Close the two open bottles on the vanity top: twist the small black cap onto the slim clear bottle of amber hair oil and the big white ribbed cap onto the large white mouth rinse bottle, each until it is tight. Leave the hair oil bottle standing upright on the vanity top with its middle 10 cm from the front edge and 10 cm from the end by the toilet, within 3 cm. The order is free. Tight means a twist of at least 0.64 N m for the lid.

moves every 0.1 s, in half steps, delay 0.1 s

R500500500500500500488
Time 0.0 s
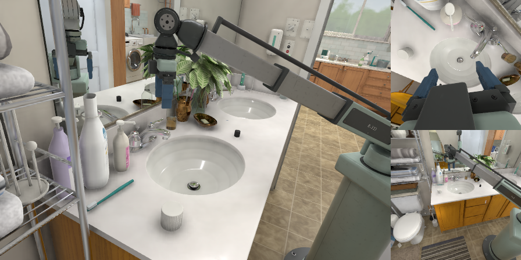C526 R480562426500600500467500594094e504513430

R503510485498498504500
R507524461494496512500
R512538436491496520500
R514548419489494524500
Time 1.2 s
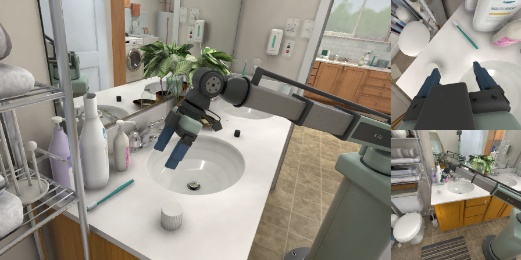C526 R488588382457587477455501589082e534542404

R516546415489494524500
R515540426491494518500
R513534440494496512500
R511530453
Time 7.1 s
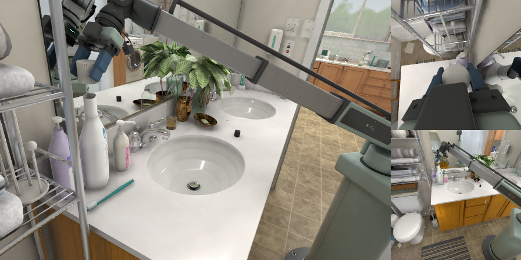C526 R434540396475577441408500539055e472505432

R500500500
hold
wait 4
R501522494
R501542492
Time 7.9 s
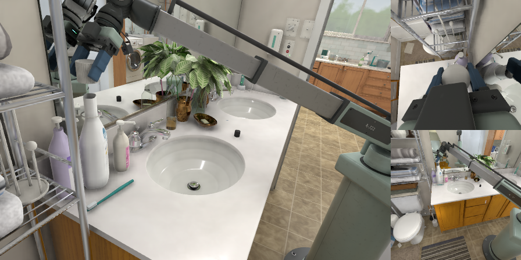C526 R434540396475577441408500539055e471505433

R501546492
R500534497
R500520497
hold
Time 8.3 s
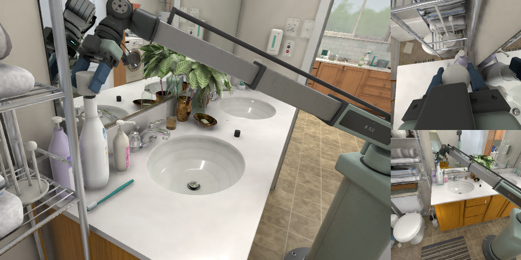C526 R434548394475577441408500539055e472512431

R500500500
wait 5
R501502502
R501506502
R500508500
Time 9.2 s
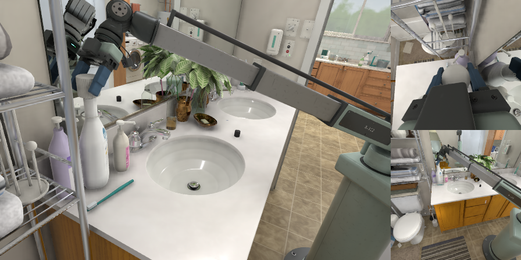C526 R434550394475577441408500539055e472513431

R499510498
hold
R500504500
hold
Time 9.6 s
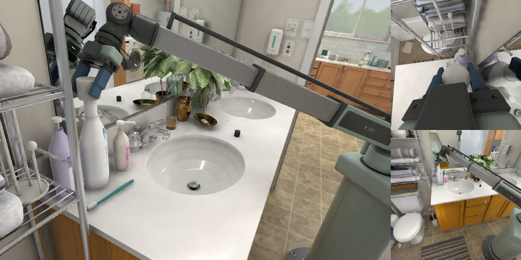C526 R434551394475577441408500539055e472515431

hold
hold
R500510500
R500522500
R500530500
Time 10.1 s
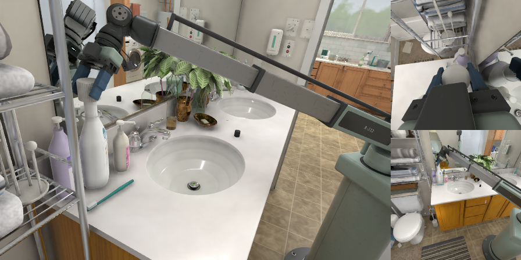C526 R434553394475577441408500539055e472515431

R500530500
R500528500
R500522500
R500516500
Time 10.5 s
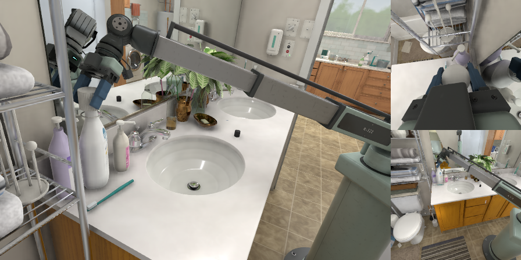C526 R434559394475577441408500539055e472521431

R500512500499502498500
R498514501499514498500
R497514503500532500500
R494514505500552500500
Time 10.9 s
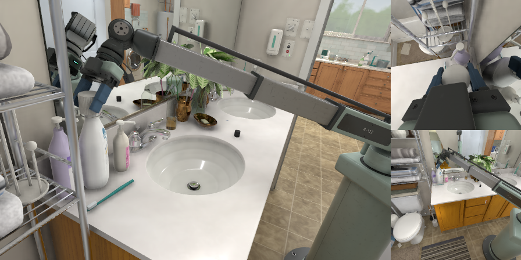C526 R434561394471577442411500545055e473524431

R491514508500566500500
R491516508500574500500
R492516509500574500500
R493516511500576500500
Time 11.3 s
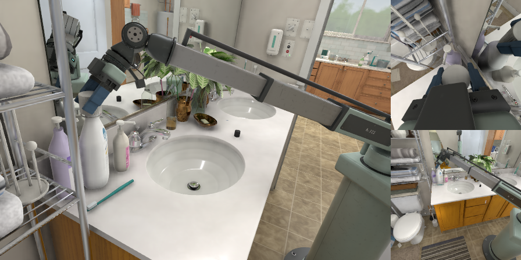C526 R432561396448576462441500581055e484524424

R494516512499574498500
R496516511499574498500
R499516511500574500500
R499516511499574498500
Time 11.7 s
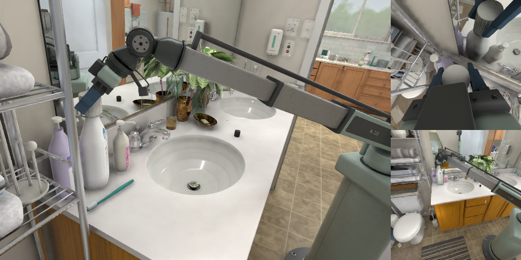C526 R431561398436576493489500599055e491524410

R502516512499576498500
R503516510499574498500
R505516509499576498500
R505516509499576498500
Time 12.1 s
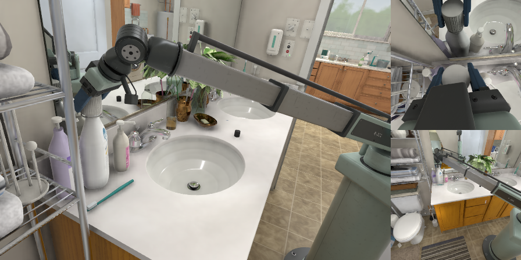C526 R431561401441576526541501591055e489524395

R506514508499572498500
R507508505500560500500
R507502502500544500514
R504500499500524500512
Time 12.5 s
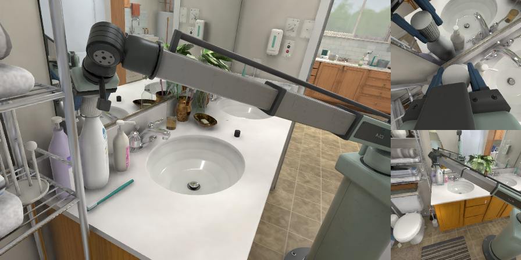C526 R433561403459576550578500563055e480524383

R502500499
R500500500498502501500
hold
hold
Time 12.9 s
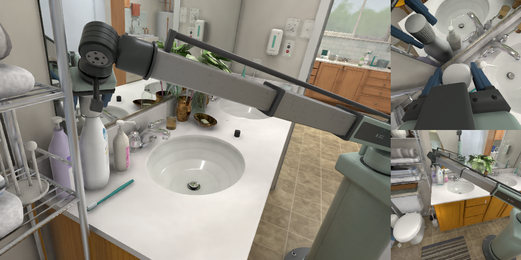C526 R433561403463576553582501557067e477524380

R499500498500496500500
R497500497500476500500
R495500494500452500500
R492500491500422500500
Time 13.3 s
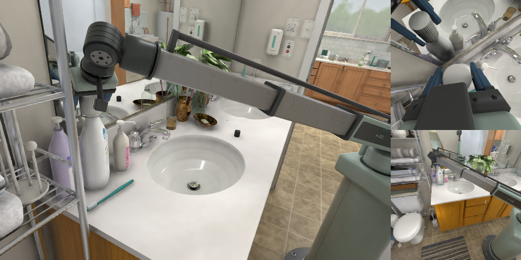C526 R433561402457577548575501566067e479524382

R490500485500400500500
R493498485500396500500
R496498485500398500500
R499500483498400501500
